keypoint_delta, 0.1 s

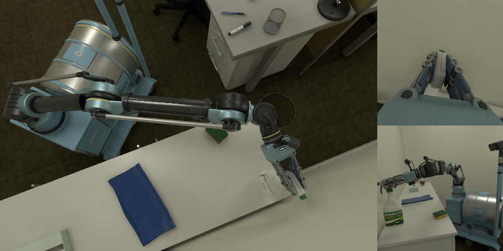R 351 793 2, 43 23 -87, -90 -1 -45, 24. Camera 1099, 0 97 24, 100 0 0

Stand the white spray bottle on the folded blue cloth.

R466497490478501489521501510
